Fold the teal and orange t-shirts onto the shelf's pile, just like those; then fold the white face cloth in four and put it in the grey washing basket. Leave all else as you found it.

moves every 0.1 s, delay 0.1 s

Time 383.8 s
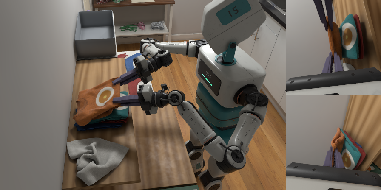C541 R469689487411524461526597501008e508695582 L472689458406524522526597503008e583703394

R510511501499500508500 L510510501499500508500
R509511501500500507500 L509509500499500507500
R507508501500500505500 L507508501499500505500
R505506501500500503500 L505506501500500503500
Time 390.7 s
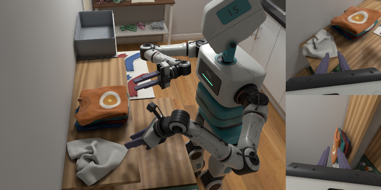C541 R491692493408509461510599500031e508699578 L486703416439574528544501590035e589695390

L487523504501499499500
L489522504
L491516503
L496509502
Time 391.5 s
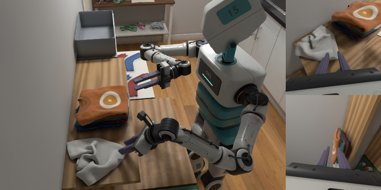C541 R491692493408509461510599500031e508699578 L481713418440574528543500590035e586699392

L501504501
L501507501
L500508502
L500508502501500500500
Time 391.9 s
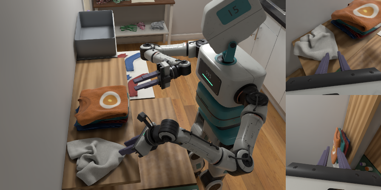C541 R491692493408509461510599500031e508699578 L481715418440574528543500590035e587700391

L500505501
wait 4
L500501500
L500502500
L500503500
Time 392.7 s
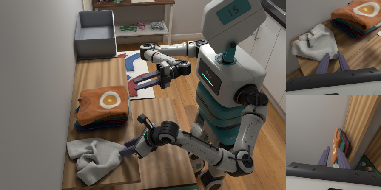C541 R491692493408509461510600500031e508699578 L481717419439574529543500590035e588701391

L500503500
L500504500
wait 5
L500505500500500499494
hold
hold
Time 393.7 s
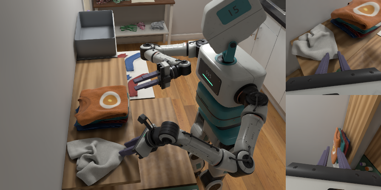C541 R491692493408509461510600500031e508699578 L481717419439574529543500590035e588702391

hold
hold
hold
L500505500500500499494
L500505498
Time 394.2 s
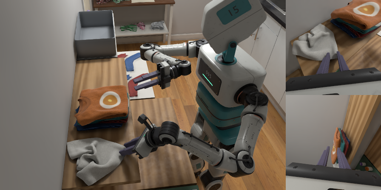C541 R491692493408509461510600500031e508699578 L481717419439574529543500590023e588702391

L499505497500500499493
L498505496
L498505497500500499495
L498505496
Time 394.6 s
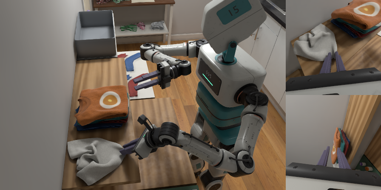C541 R491692493408509461510600500031e508699578 L481717418439573529543500590012e588702391

L498505496500499499496
L498505496
L498505497
L498505496499500499500
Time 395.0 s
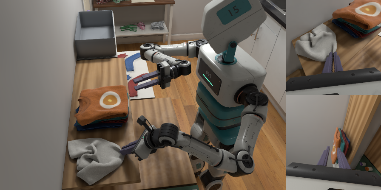C541 R491692493408509461510600500031e508699578 L480717417439573529542499591007e588702391

L498505496
L498505496
L498505496
L499505497
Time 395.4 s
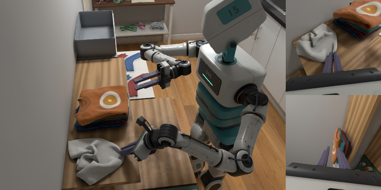C541 R491692493408509461510600500031e508699578 L480717416439573529543500591007e587701392

hold
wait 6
L500496498
L501490497
L502482498500500499495
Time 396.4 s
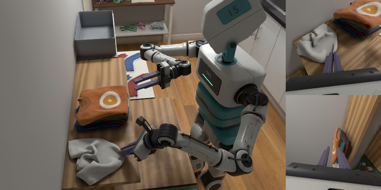C541 R491693493408509461510599500031e508699578 L480714415439574529542500591006e586700392

L504475498500500499500
L506470499
L507468500500500499500
R500500500 L507467500500502500500
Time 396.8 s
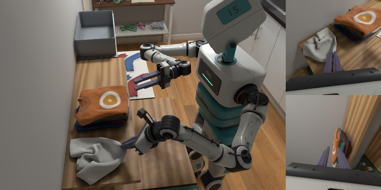C541 R491692493408509461510600500031e508699578 L482702414440575529542499591004e584694393

L507466501500503501500
L507466501501504501500
L507467501501505501500
L508468501501505502500
